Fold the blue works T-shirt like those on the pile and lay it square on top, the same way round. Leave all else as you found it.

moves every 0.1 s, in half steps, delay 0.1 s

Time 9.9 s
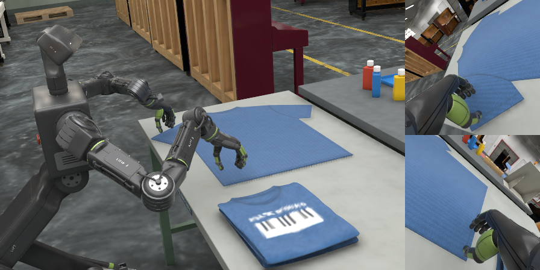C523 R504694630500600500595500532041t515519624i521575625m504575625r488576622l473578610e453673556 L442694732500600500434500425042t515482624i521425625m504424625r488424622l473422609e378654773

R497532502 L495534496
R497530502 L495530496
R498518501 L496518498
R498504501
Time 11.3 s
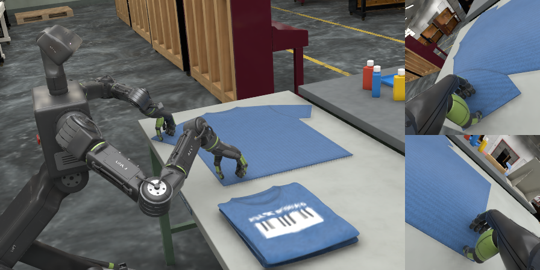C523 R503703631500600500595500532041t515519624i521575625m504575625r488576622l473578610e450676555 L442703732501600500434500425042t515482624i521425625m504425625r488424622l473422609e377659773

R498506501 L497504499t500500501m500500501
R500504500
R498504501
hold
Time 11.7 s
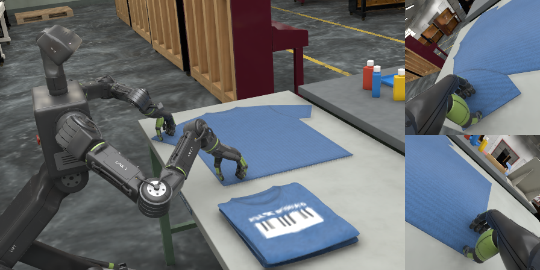C523 R503705631500600500595500532041t515519624i521575625m504575625r488576622l473578610e450677555 L442703732501600500434501425042t515482625i521425625m504425625r488424622l473422609e377659773

R497502499
Rm500500501
hold
Rt499499501
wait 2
R499504498m500501500 Lt500501499
R500506500
L498504501
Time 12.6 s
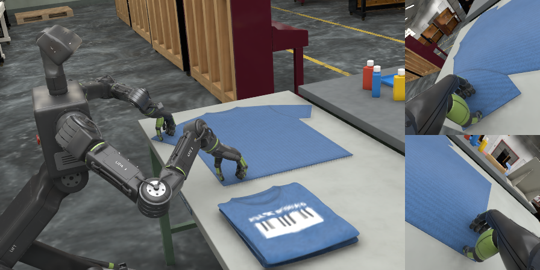C523 R503705631500600500595500532041t515519625i521575625m504575625r488576622l473578610e450677555 L442703732501600500434500425042t515482624i521425625m504424625r488424622l473422609e377659773

R497506499
hold
Lm499500500
L497504499t500500501i500500501
hold
Rt500499500
Rt500506499i500496500m500496500r500495500l500497500 Lt500495500i500507500m500505500r500505500l500504500
Rm500495500
Ri500495500r500495500l500497500 Lt500495500i500508499m501505500r500505500l500504500
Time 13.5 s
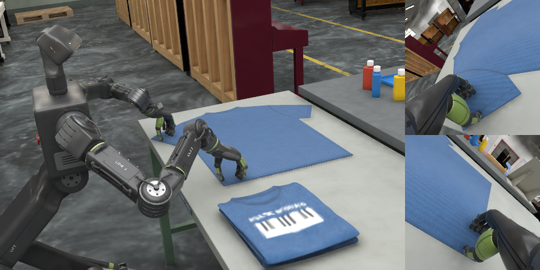C523 R503705631500600500595500532038t515520624i521573625m504574625r488574622l473576610e450677555 L442703732501600500434501425038t515480625i521427626m503427625r488426622l472424609e377659773

Rt500504500i500495500m500495500r500495500l500496500 Lt500495500i500508499m501505500r500505500l500504500
Rm500496500r500495500l500496500 Lt500495500m500505500r500505500l500504500
Rt500503500i500495500m500496500r500495500l500496500 Lt500495500i500506500m500505500r500505500l500504500
Rt500503500i500495500m500496500r500494500l500496500 Lt500495500i500505500m500505500r500505500l500505500
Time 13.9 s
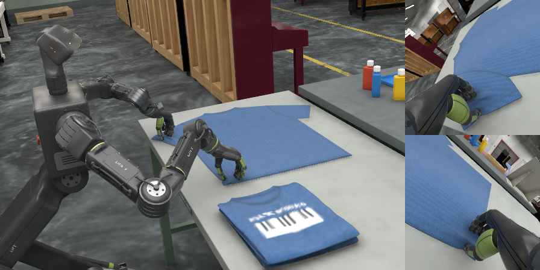C523 R503705631500600500595500532029t515525624i521568625m504568625r488567622l473572610e450677555 L442703732501600500434500425026t515475625i521435625m504434625r488433622l472429609e377659773

Rt500504500i500495500m500496500r500494500l500495500 Lt500494500i500505500m500504500r500505500l500505500
R497508499i500495500m500496500r500494500l500495500 Lt500494500i500506500m500505500r500505500l500506500
Rt500504500i500495500m500496500r500494500l500494500 Lt500494500i500506500m500504501r500505500l500506500
R497506499t500504500i500495500m500496500r500494500l500494500 Lt501494499i500506499m500505500r500505500l500506500
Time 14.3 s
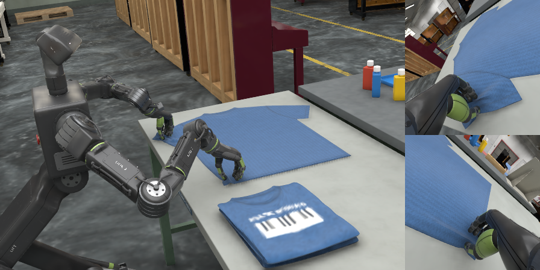C523 R503705631501600500595499532021t515528624i521563625m504564625r488560622l472566610e450677555 L442703732501600500434500425015t514470625i521441626m504439625r488439622l472435610e377659773

Rt500504500i500494500m500496500r500494500l500494500 Lt501494500i500507500m500505500r500505500l500506500
Rt500504500i500494500m500495500r500494500l500494500 Lt501494500i500506500m500505500r500506500l500506500
Rt500504500i500494500r500494500l500494500 Lt500495500i500506499m500505500r500506500l500506500
Rt500505500i500493499m500495500r500494500l500494500 Lt500494500i500507498m500505500r500506500l500506500
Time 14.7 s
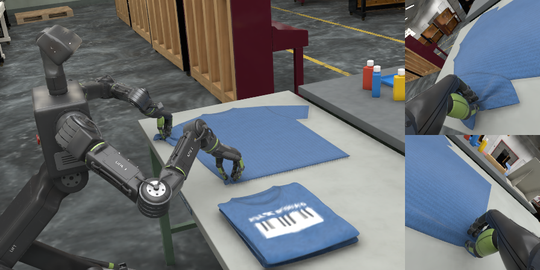C523 R503705631501600500595499532012t515532624i521557626m504559625r488553622l472558610e450677555 L442703732501600500434501425003t515464625i521447626m504445626r488445622l472443610e377659773

Rt500505500i500493499m500495500r500495499l500494500 Lt500493499m500506499r500506500l501506500
Rt500506500i500493499m500495500l500494500 Lt500497499m500506499r500505500l501505500
Rt500507500i500494499m500495500l501495499 Lt500496498i499503499m500504499
Rt500508499i500493498m500495500 L497504499t502482494i499509497m500504498
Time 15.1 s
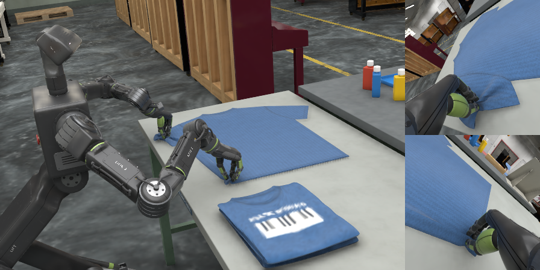C523 R503704631501600500595499532004t515534625i521553626m504554626r487547621l472551610e450677555 L442703732501600500434500425000t515464626i522449626m504449626r487452622l473450610e377659773

Rt500503499m500494500 Lt503469488i498515494m501507496
Rt500504499i499497499m500496500 Lt505460481i497520490m501509494
R499506498t502518494i498491496m500496497 L500506500
Rt503531488i498485494m501494496
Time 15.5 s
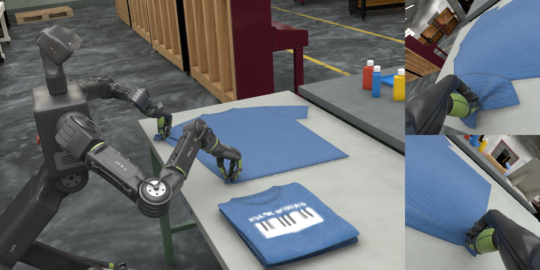C523 R503704631501600500595499532001t515535626i521551626m504550626r487547621l473549609e450677555 L442703732501600500434500425000t515462625i522449626m504448626r487453622l473451610e377659773

Rt505539481i498479490m501492494 Lm501510495
Ri497479490 L500504500
R500506500m500490495
hold
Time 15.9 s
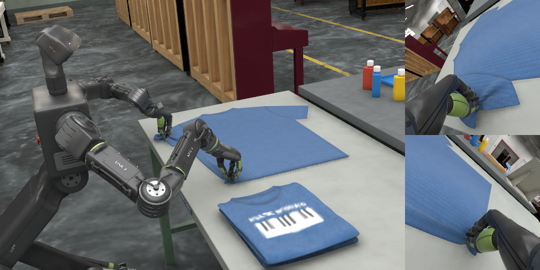C523 R503705631500600500595500532000t513539625i521551626m504552625r487547621l473549609e450677555 L442703732500600500434500425000t516462625i523448626m505448626r487453622l473451610e377659773

hold
R499508498
Rt507536482i498478490
R499506498
hold
L500506500
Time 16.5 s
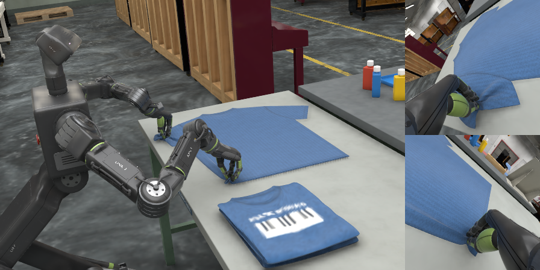C523 R503705631500600500595500532000t512539625i521551626m502551626r487547621l473549609e450677555 L442703732501600500434500425000t516462625i523448626m505448626r488453622l473451610e377659773

hold
L500504500
R499508498
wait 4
R499506498
hold
hold
R499502498 L499500498
R499496498 L499494498
R499488498 L500486500
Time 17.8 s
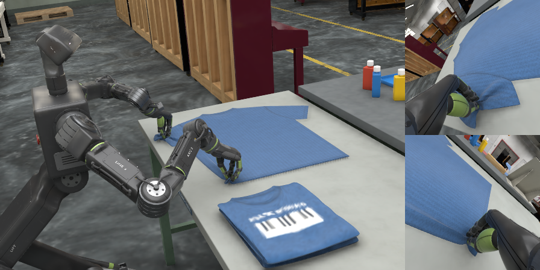C523 R503704631500600500595500532000t512539625i521551626m502551626r487547621l473549609e450677555 L442703732500600500434500425000t516462625i523448626m505448626r488453622l473451610e377659773

R499482498 L500480500
R499478498 L497478499
R498476501 L497478499
R498480501 L497482499
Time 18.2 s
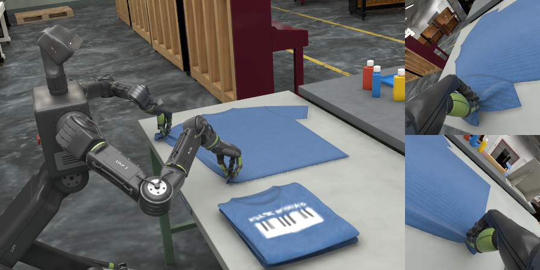C523 R503701631500600500595500532000t512539625i521551626m502551626r487547621l473549609e451676555 L442699732500600500434500425000t516462625i523448626m505448626r488453622l473451610e378657773

R497486499 L497486499
L500490500
R499494498
hold
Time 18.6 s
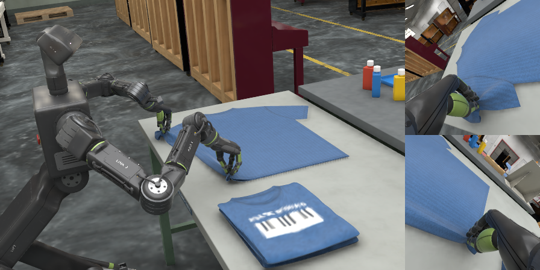C523 R503699631500600500595500532000t512539625i521551626m502551626r487547621l473549609e452675556 L442696732500600500434500425000t516462625i523448626m505448626r488453622l473451610e378656773

R500498500
hold
hold
hold
R497498499
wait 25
B496500500
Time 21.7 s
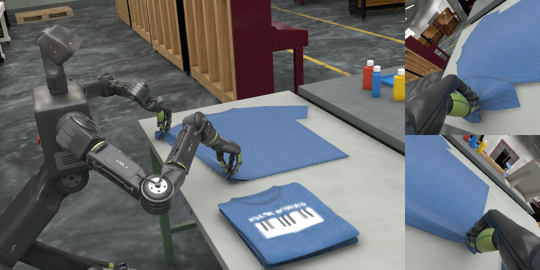C523 R503699631500600500595500532000t512539625i521551626m502552626r487547621l473549609e452675556 L442697732500600500434500425000t516462625i523448626m505448626r488453622l473451610e378656773

B485500500
B470500500
B457500500
B448500500
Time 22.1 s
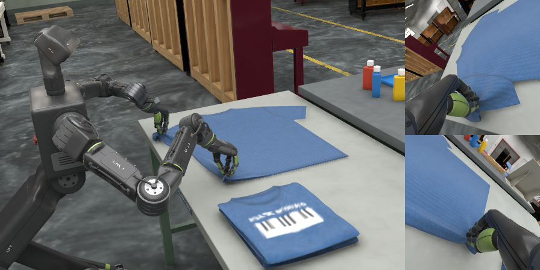C523 R498699629499600500595501532000t512539625i521551626m502552626r487547621l473549609e445675553 L437697730500600500434500425000t516462625i523448626m505448626r488453622l473451610e372656771

B445500499
B447500499
B455500500
B466500500
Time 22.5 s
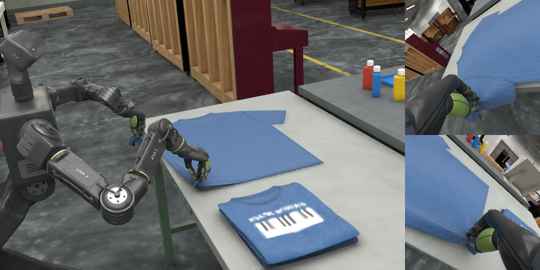C523 R474698620500600500595500532000t512539625i521551626m502552626r487547621l473549609e423675546 L413696721501600500434501425000t516462625i523448626m505448626r488453622l473451610e350656763

B481500500
hold
hold
hold
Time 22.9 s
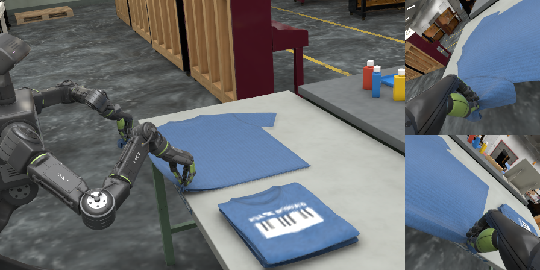C523 R465698617500600500595500532000t512539625i521551626m502552626r487547621l473549609e414675543 L404696718501600500434501425000t516462625i523448626m505448626r488453622l473451610e341656760

hold
hold
hold
hold
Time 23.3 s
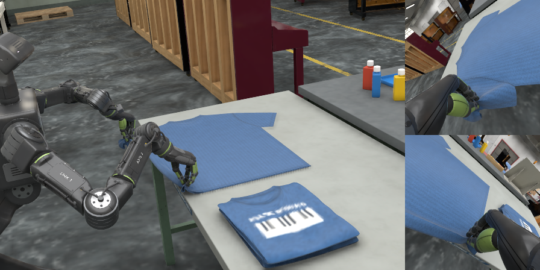C523 R466699617500600500595500532000t512539625i521551626m502552626r487547621l473549609e415675543 L405697718500600500434500425000t516462625i523448626m505448626r488453622l473451610e341656760

L500500500
hold
hold
hold
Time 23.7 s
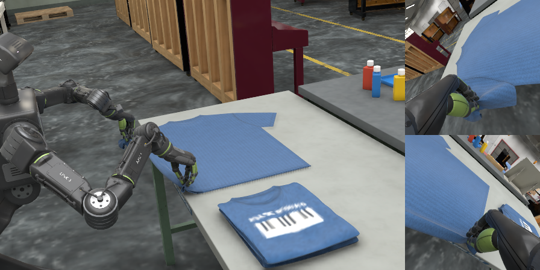C523 R466699617500600500595500532000t512539625i521551626m502552626r487547621l473549609e414675543 L405697718500600500434500425000t516462625i523448626m505448626r488453622l473451610e341656760

hold
hold
R500496500 L504484502500504500500
R502492499 L509468504500508500500
